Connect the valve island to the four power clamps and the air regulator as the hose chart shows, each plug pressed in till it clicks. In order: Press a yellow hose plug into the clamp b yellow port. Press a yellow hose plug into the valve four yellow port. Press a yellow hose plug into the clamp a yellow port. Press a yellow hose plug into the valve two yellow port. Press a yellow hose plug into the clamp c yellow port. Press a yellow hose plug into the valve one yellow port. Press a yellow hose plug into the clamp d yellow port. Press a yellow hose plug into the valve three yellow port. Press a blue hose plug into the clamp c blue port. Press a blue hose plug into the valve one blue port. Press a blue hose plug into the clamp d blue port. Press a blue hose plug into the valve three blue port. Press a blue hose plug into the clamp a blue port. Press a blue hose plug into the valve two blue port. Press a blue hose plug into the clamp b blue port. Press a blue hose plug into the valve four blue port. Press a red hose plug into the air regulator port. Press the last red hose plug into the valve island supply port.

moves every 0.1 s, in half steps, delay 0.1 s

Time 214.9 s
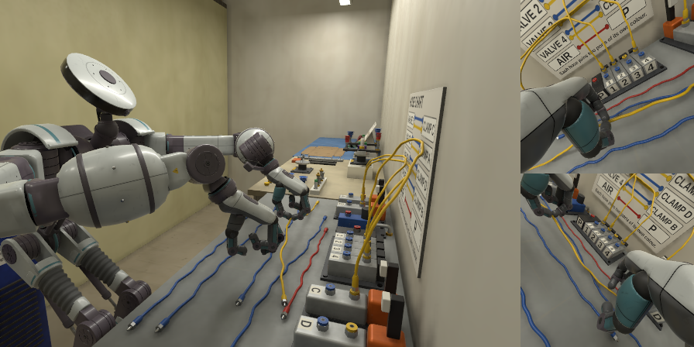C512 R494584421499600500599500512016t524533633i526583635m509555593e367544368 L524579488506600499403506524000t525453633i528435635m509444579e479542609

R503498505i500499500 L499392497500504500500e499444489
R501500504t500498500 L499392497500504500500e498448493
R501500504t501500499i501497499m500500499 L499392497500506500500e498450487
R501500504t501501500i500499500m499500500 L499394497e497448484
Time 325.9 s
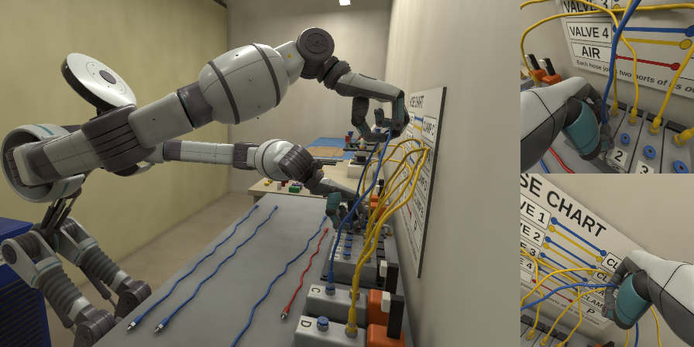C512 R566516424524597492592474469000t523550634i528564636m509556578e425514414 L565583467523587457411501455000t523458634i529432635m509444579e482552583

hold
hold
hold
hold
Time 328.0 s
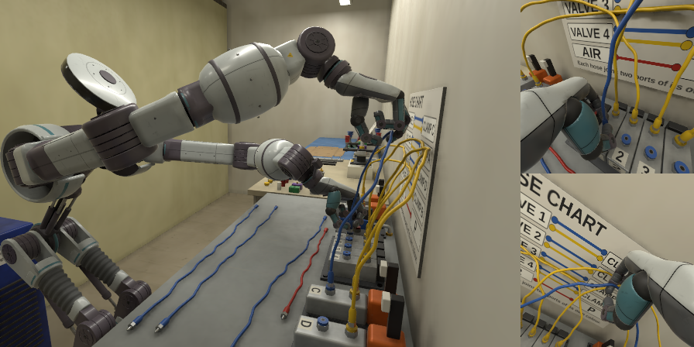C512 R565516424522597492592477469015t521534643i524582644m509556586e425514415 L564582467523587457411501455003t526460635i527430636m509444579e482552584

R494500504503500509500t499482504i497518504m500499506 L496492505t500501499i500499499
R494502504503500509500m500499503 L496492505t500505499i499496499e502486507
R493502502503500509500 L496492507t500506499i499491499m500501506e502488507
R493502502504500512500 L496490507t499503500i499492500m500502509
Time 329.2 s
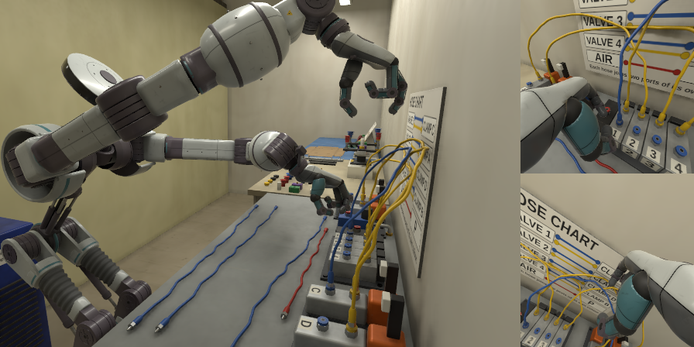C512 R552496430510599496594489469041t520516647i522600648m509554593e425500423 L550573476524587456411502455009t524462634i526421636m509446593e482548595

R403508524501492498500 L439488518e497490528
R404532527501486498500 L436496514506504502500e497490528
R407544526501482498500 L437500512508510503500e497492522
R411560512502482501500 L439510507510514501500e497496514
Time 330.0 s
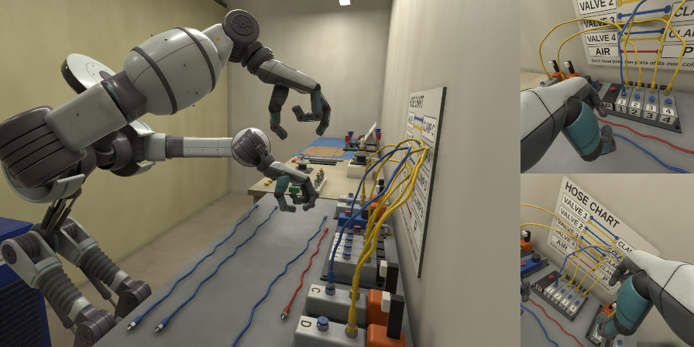C512 R517516432513599497598487487041t520516647i522600648m509554593e397519385 L525575478517592464405507471009t524462634i526421636m509446593e481546604

R431574468502492507500 L449514495514520503500
R429576468502492507500 L448514497514518503500e500492500
R429576468503492505500 L446514497515518501500e500488500
R429574466503492505500 L447514495515520501500e500490500
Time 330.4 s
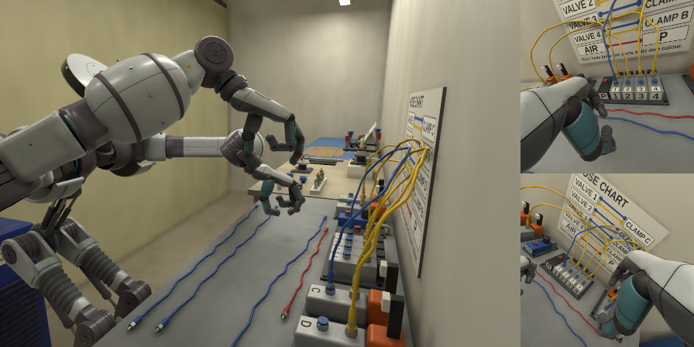C512 R502532425510599498599490492041t520516647i522600648m509554593e381529374 L513578478513595472401509485009t524462634i526421636m509446593e480545604

R429574466502492507500 L447514495514520503500e501494498
R429576466502492507500 L449514495512520502500e501494492
R431576468503492505500 L449512495513518500500
R431574468501492504500 L449512495515518501500
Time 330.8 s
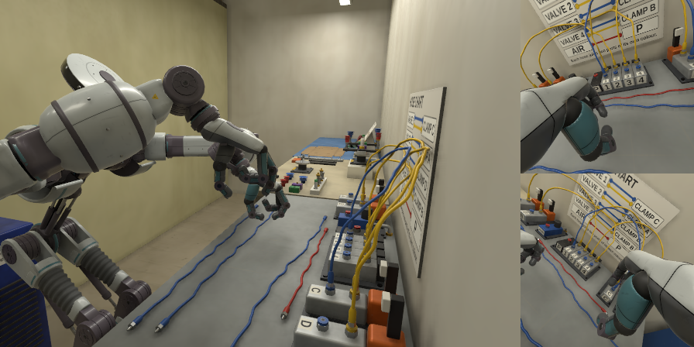C512 R486548418507600499600493498041t520516647i522600648m509554593e363538367 L502582477509597480400509501009t524462634i526421636m509446593e481543603

R431572468501492504500e412522479 L447512495515520501500
R429572468502492507500 L448514497513520500500
R429572468503492505500 L448514497513518500500
R431574466501492504500 L449516495514518503500e503492484
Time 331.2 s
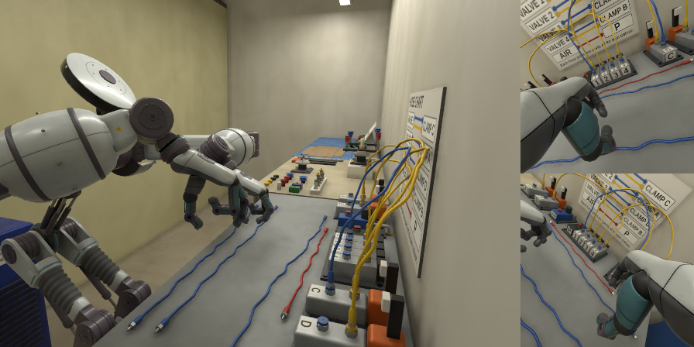C512 R469566410504600499600496505041t520516647i522600648m509554593e343543362 L489585476507599490402509518009t524462634i526421636m509446593e481543601

R433572467501492504500 L451512494512518502500e503490486
R435568468503492505500 L459510497510516501500e501492485
R439560473503492505500 L465508497510512501500
R455548478 L473508497508508501500
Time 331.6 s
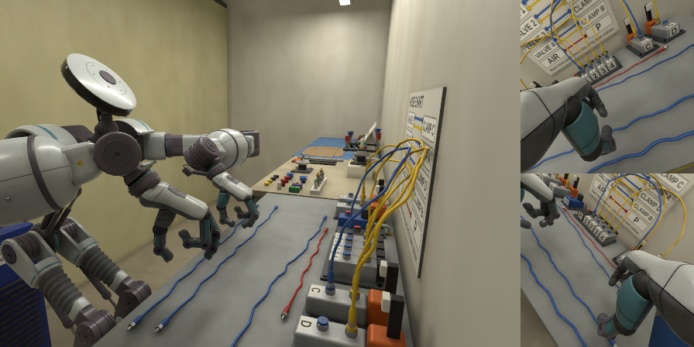C512 R456579404501600500599499510041t520516647i522600648m509554593e325545362 L481587476506600496404507528009t524462634i526421636m509446593e481541597

R469534485499496502500 L482506498506508502500
R484518492499498502500 L492502499
L497500501
R500502500
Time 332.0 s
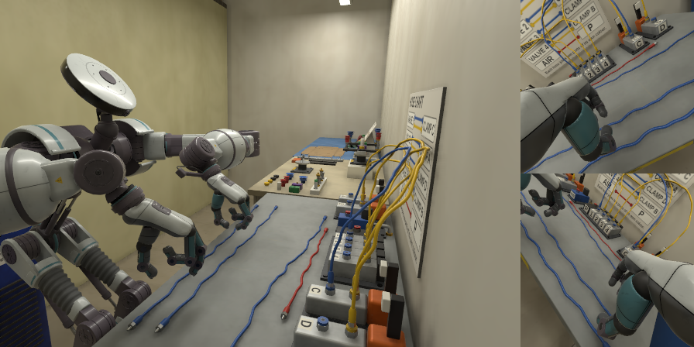C512 R452583402501600500599499512041t520516647i522600648m509554593e319545362 L478588476505600498405505531009t524462634i526421636m509446593e482541596

hold
hold
hold
L507512492
L514526484500502500500
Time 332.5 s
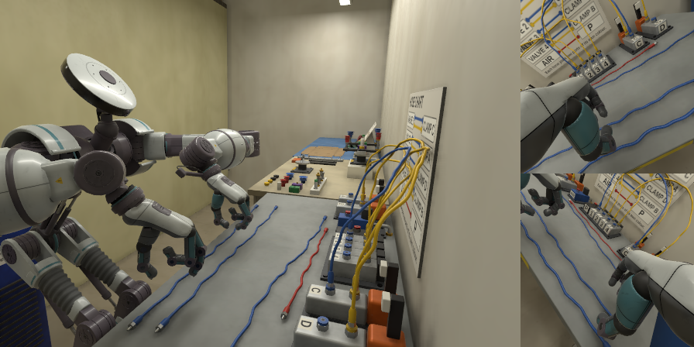C512 R452583402500600500599500512041t520516647i522600648m509554593e319545362 L479589475505600498405505531009t524462634i526421636m509446593e482541596

L517538480500504500500
L517544480e502518494
L513542487
L507536492
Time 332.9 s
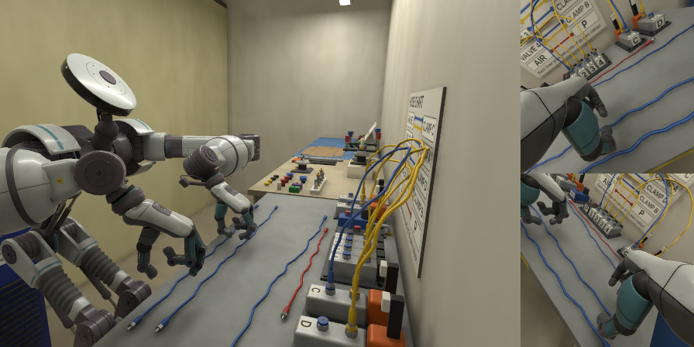C512 R452583402500600500599500512041t520516647i522600648m509554593e319546362 L482598471505600499406505533009t524462634i526421636m509446593e482545594

L503526497498502499500
L500520500
hold
hold
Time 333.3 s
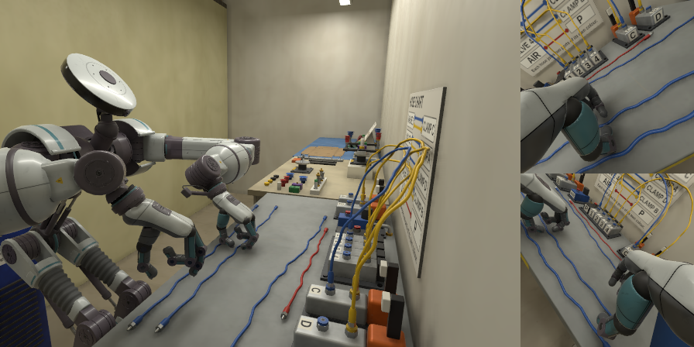C512 R452583402500600500599500512041t520516647i522600648m509554593e319546362 L482602471505600498406505534009t524462633i526421636m509446593e482548594

R500500500 L500502500
hold
Lt500499500i500502500
Lt500496500i500505500
Li500505500
Li501505500
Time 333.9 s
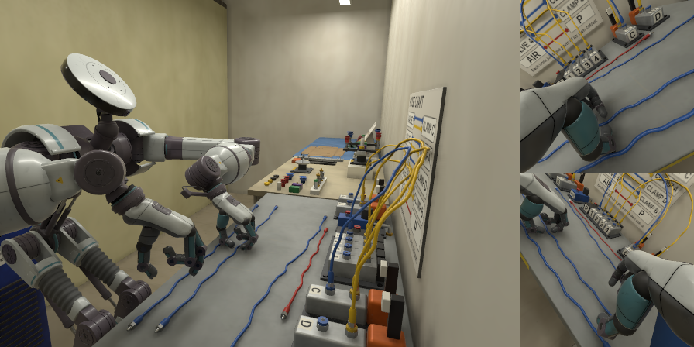C512 R452583402500600500599500512041t520516647i522600648m509554593e319546362 L482602471505600498406505534004t524459633i526425636m509446593e482548594

Lt501497500i501505500
L500504500t500497500i500505500
Lt500497500i500505500
Lt500497500i500505500
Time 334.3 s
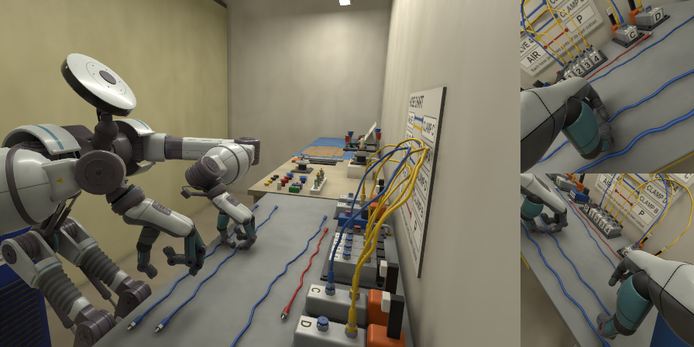C512 R452583402500600500599500512041t520516647i522600648m509554593e319546362 L482602471505600498406506534000t524457633i527430635m509446593e482549594

Lt500496500i500504500
Lt500496500i500504500
L500502500t500496500i500504500
Rt502502496i500499497 L500500500t500495500
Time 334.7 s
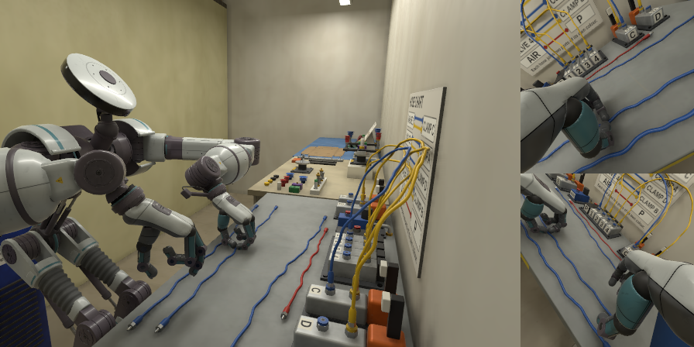C512 R452583402500600500599500512041t520516647i522600648m509554593e319546362 L482602471505600498406506534000t524454634i528434636m509446593e482549594

Rt504506490i502495492 L500492500t500499499i500501499
Rt504509487i503492487 L500482500t501495497i501504497m500500498
R501500503t502510490i503491490 L500464500t501493496i501508496m500501496
Rt501511495i502491495 L500450500t501491495i502509495e501468498
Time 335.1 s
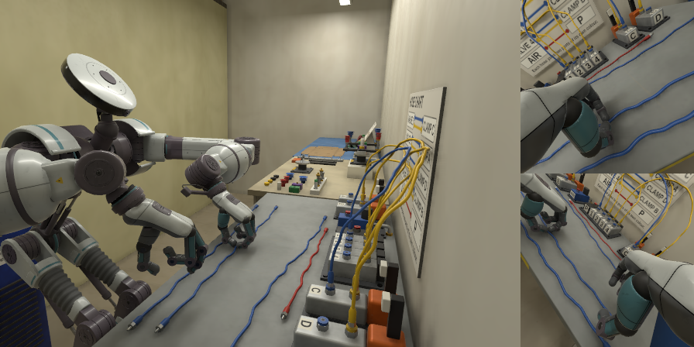C512 R452583402500600500599500512030t524524636i524593638m509554593e320546362 L482599471505600498406505534000t524453634i528434636m509446592e482547594

Ri501490499 L501436498m500500496e500458494
R499500502t500506500i501495500 L499424497502498501500m500500496e499456489
Ri501496500 L499412497m500500496e499452491
R501500503t499500500i500498500 L499402497m500500496e498450493
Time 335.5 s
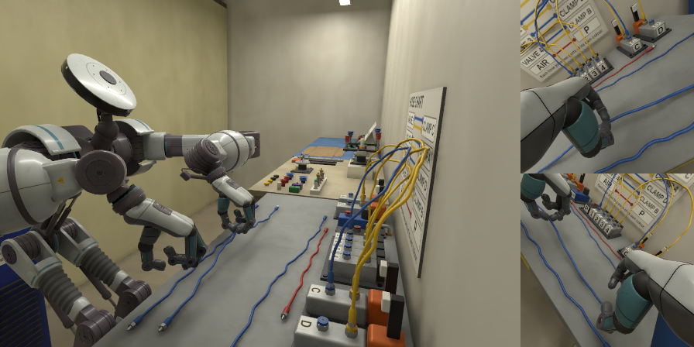C512 R452583403500600500599500512016t524533633i526583635m509554593e320545362 L482584471505600498406505533000t524453634i528434636m509446587e482537593

R501500503t499500500 L499400497m500500496e496446488
R501498503t500497500 L499398497m500500496e494442492
R501500503t500501499i500497499m500500499 L499398497500498500500m500500496e493444489
Rt500501500i500501500m499500500 L499398497m500499497e493446489
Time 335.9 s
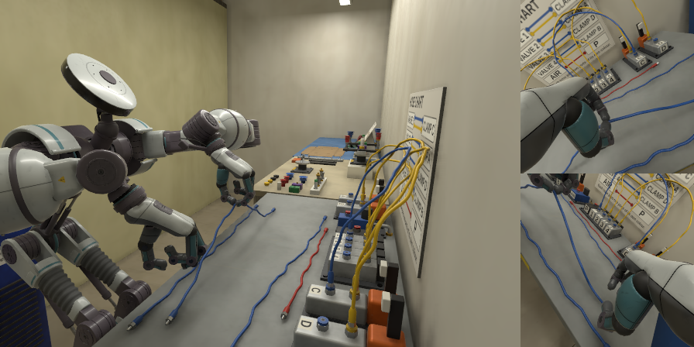C512 R452583403500600500599500512015t524532633i526581635m509554592e320545362 L482559470505600498406505533000t524453634i528434636m509446581e481525591

R501500503t500501500i500499500 L499400497e490444486
Rt500501501i500501501m500500501 L499404497m500498499e489446484
R499498502t500501500 L499412497e489452488
R499502502i500501500 L499424497500498500500m500499499e490460486
